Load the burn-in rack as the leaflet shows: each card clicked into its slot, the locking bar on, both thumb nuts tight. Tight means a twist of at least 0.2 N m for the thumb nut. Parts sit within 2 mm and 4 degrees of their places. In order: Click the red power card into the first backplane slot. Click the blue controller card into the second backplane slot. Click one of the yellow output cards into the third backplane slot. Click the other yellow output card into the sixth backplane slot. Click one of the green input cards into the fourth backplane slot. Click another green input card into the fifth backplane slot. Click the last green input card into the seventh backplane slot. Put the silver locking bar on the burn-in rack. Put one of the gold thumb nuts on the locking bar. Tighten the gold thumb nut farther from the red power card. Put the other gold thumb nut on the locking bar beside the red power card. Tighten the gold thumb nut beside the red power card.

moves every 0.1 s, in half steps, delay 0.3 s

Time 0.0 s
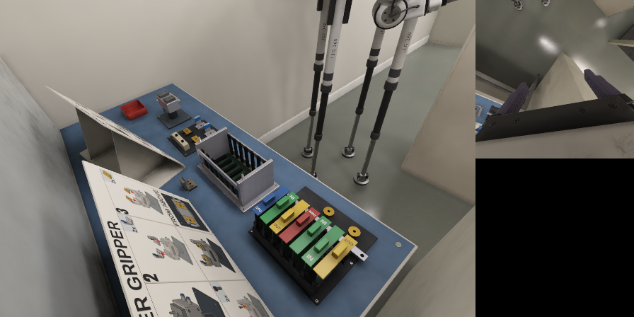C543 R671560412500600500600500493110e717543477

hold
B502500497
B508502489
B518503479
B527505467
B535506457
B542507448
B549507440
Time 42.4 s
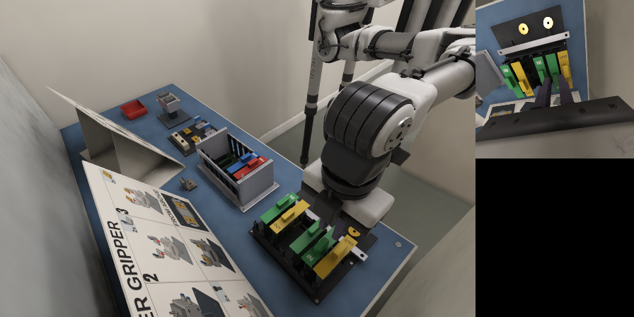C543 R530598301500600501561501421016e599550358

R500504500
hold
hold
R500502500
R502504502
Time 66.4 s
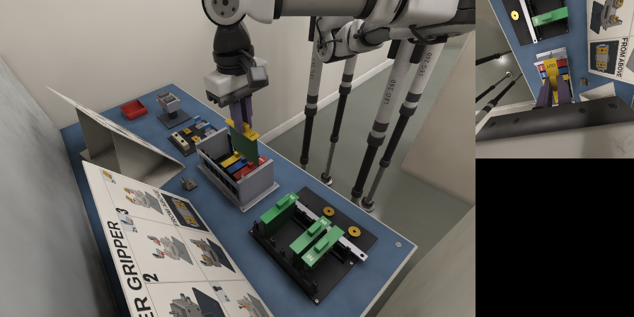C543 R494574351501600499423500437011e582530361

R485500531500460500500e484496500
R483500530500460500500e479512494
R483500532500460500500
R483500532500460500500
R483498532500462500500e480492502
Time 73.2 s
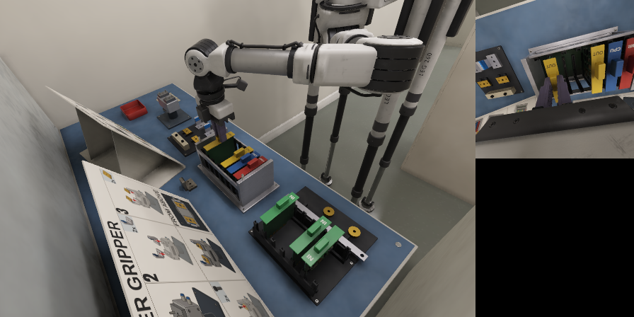C543 R475605384500600501562500421011e561549354

R498518498e498500500
R498520498
R498520498
R498522498
R500520498
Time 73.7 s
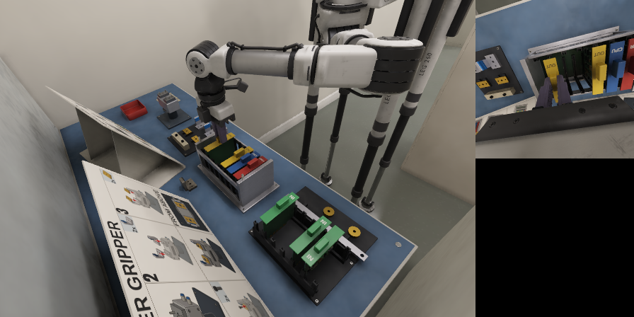C543 R475606384500600501562500421011e561549354

R500520498
R498522498
hold
R498520500
R498516500
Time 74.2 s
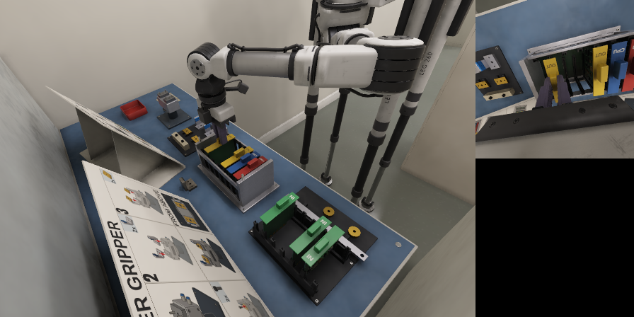C543 R475607384500600500562500421011e561549354

R500512498
R500506498
R500502498
hold
hold
R500502498500500498514
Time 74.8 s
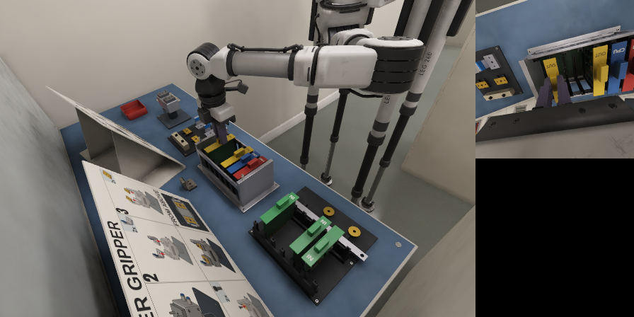C543 R475607384500600501562501421011e561549354

R500502498500500498505
hold
hold
R500496500
R500484500
R503466494
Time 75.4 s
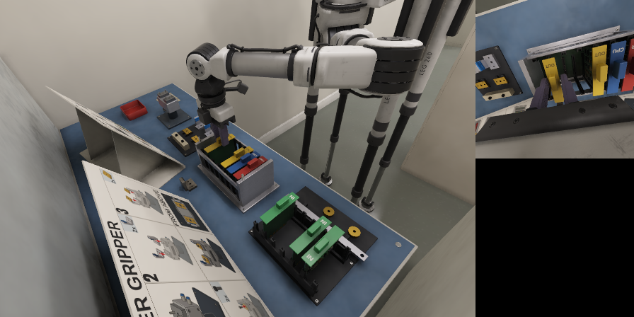C543 R475607383500600501562500421025e561549354

R508444483e514472505
R518444466
R532466445
R544492430e559504498
R548500423
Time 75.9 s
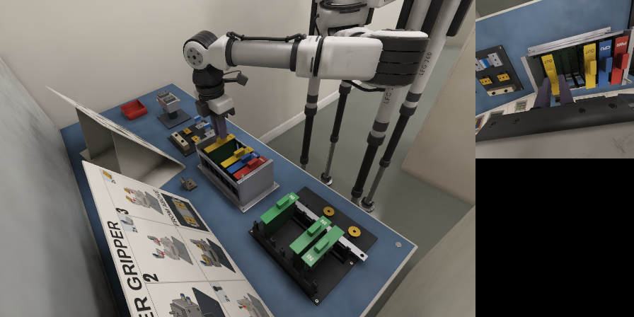C543 R476599381500600501562500421016e562546354

R549498421
R547498420e556506502
R546500422498500500500
R546500422
R548500423e546508505
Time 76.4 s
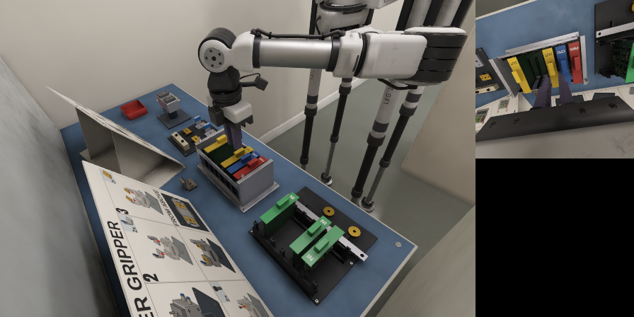C543 R488596362500600501562500421016e576547354

R549500421
R548502423
R548504423e533508508
R544508424
R542514428
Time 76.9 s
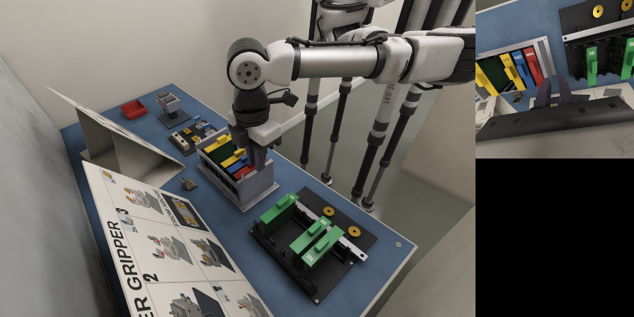C543 R501596342500600500562500421016e588549356

R532524443
R515528469e510510501
R503524490
hold
R500504500
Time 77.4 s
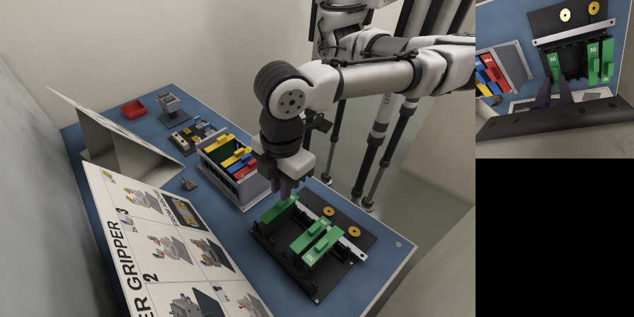C543 R511600325500600500562500421016e594552357

hold
hold
R500502502500500502500
R502504504
R502506504
R502510502
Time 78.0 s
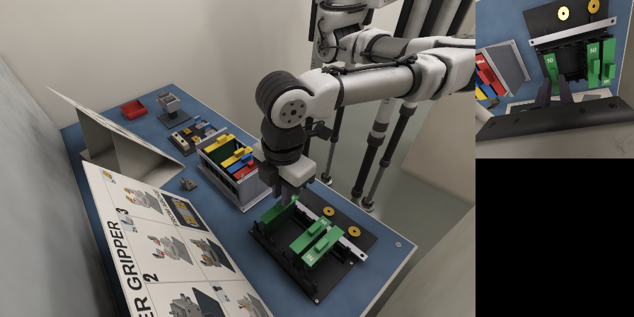C543 R511602324500600500562500421016e595553357

R500512502
R500512502
R500512502500502500500
R500512500
R500512500
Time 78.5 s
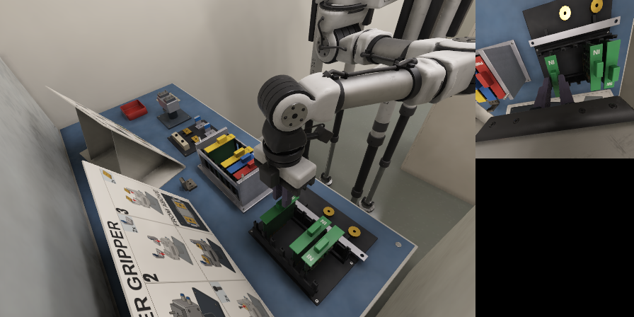C543 R511604325500600500562500421016e596555357

R500510500
R500508500
R500506500
R500506500
hold
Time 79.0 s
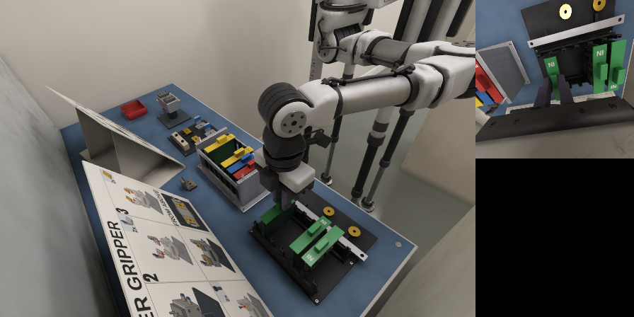C543 R511607325500600500561500421016e596556357

hold
hold
R500500500500500500484
hold
hold
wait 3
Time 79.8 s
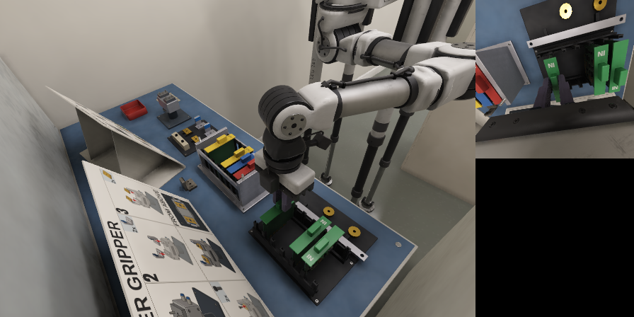C543 R511608325500600500561500421016e596557357

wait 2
R498488502
R498472502
R498446502500500502500e498470504
R500424502
R500412500
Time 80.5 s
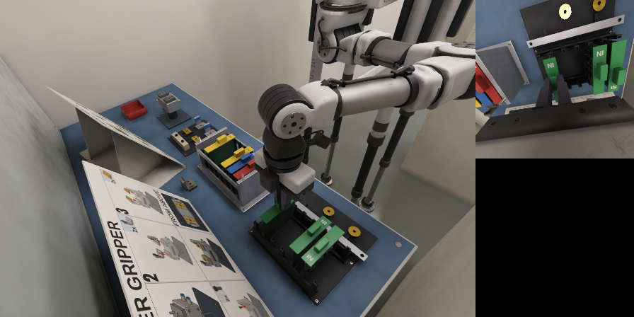C543 R511607325500600499561500421011e596557357

R500410500e489454507
R498410500
R495412506
R485432529
R472458553e483470504
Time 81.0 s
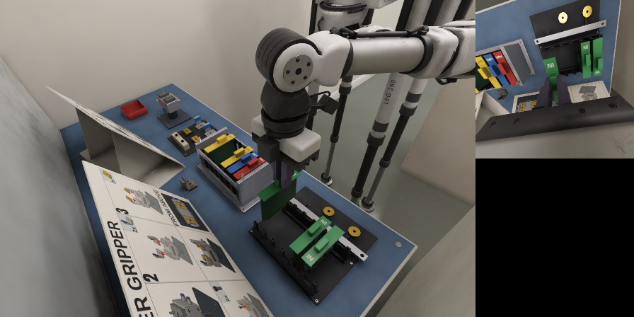C543 R511587325499600499561500421011e594547358

R463482568
R460494574
R458500578e478488500
R458500578
R460500578
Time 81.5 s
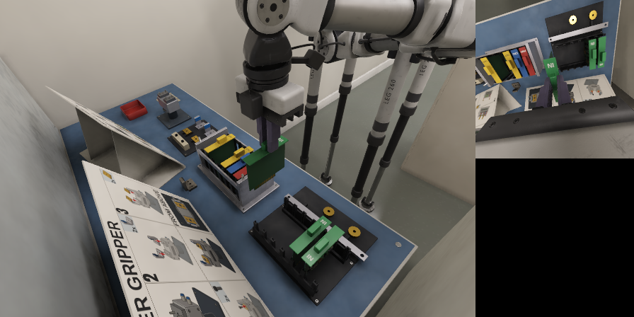C543 R505574337499600499561500421011e590539359

R460500578e466486498
R458498576
R458498578
R458502576e456486501
R461512568
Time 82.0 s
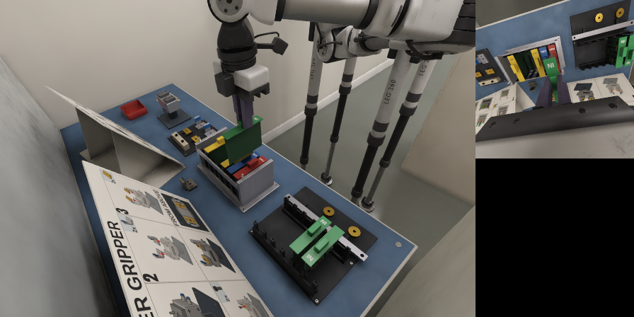C543 R494574357499600499561500421011e583536359

R473540547498500504500
R488566523497500506500e499522492
R495562506497500506500
R498540500497500506500
R500518500
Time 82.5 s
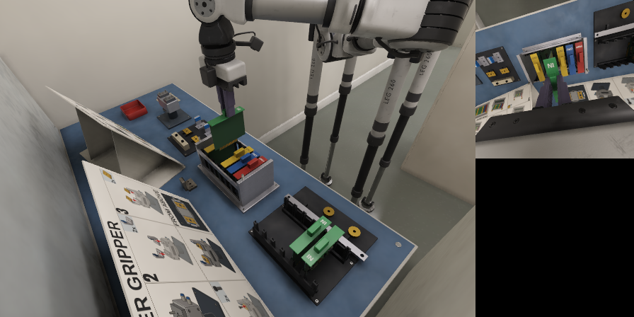C543 R484579373498600498561500421011e574534358

hold
hold
hold
R500502500
R500508498500498498500
R500512498
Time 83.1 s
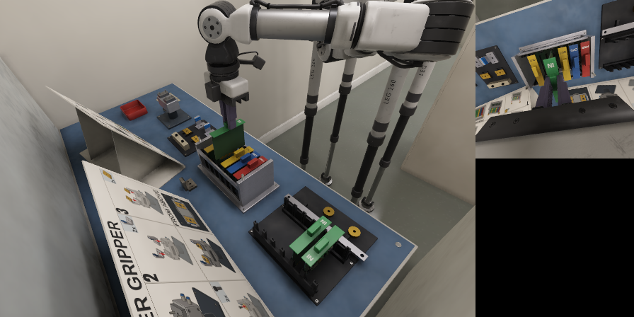C543 R484587373495600496561500421011e575538357

R500512498500500498500
R502512500
R502510500
R500508500
R502504502
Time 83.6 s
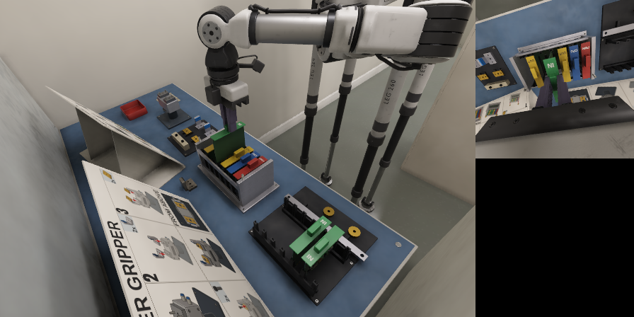C543 R484589373496600497562500421011e575538357

hold
R502500502
R500502500502500498500
R500504500505500494500
R500506498
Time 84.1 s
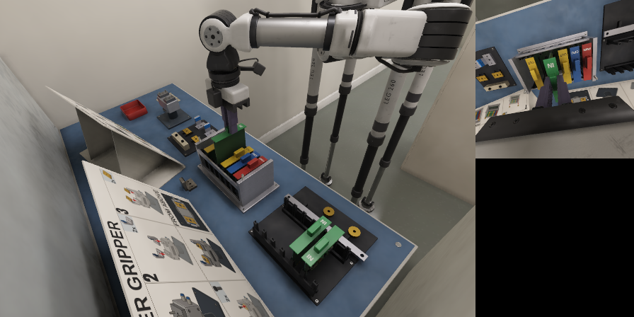C543 R485591373496600497562500421011e575539356

R500508500503500494500
R498510500503500494500
R500512500
R500512500502500496500
R500512500502500498500
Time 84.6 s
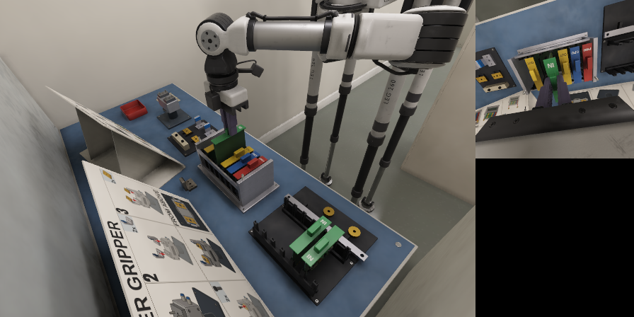C543 R484592373498600498562500421011e574540356

R500512500
R500512500
R500512500
R500512500e500500500
R500512500
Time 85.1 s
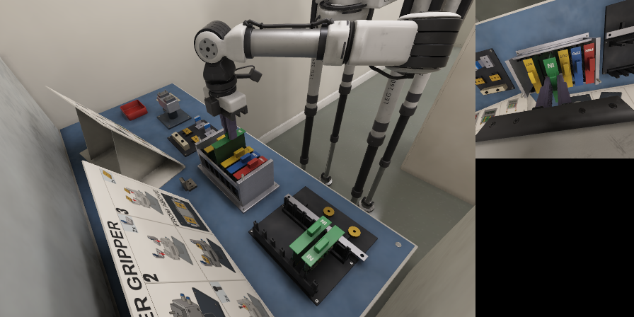C543 R484595373500600500562500421011e572542356

R500512500
R500512500
R500512500
R500510500
R500512500
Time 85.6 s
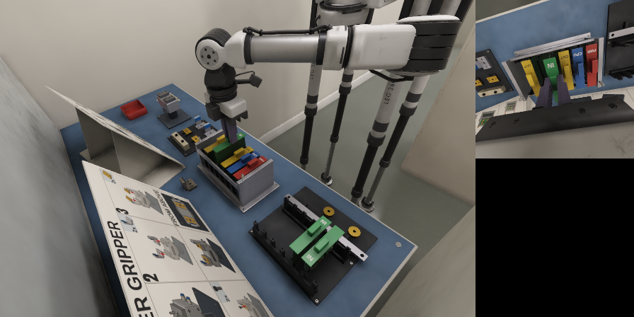C543 R484598373500600500562500421011e572543355

R500512500
R500512500
R500512500
R502512500
R500512500
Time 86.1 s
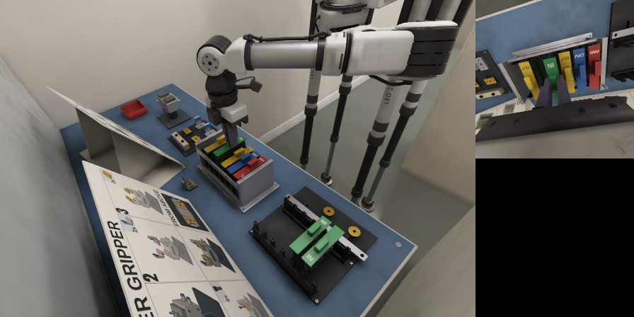C543 R484601373500600500562500421011e572544355

R500512500
R500510500
R500506500
hold
hold
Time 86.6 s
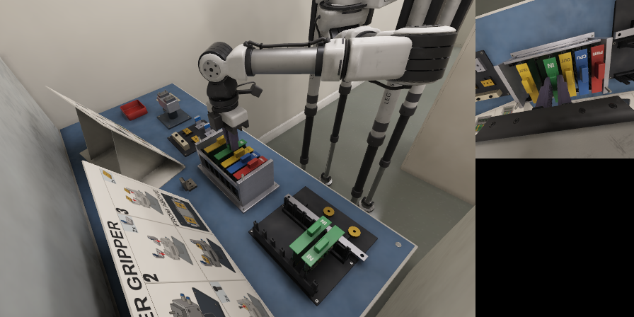C543 R484605373500600500562500421011e572546354

R500502500
R500506500
R502510500
R500512500
R500514500e500500500
R500516500
R500518500
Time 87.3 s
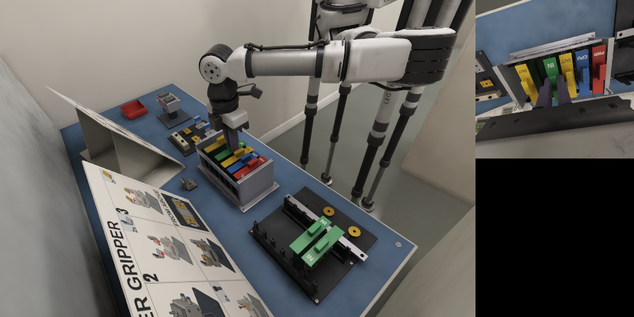C543 R484606373500600500562500421011e572547354

R500522500
R500522500
R500520500
R500522500
R500524500
